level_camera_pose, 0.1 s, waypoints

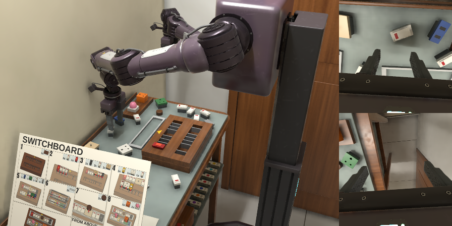R -3 752 1676, 0 100 0, 40 0 91, 110. L -224 845 1271, 1 100 -1, 43 0 90, 58. Base. Camera 935, -1 53 85, 100 1 0
R499688669500600500540500591110 L444711568501600499543500590058 B500500500

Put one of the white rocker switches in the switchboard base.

L442712569500600500535500594058
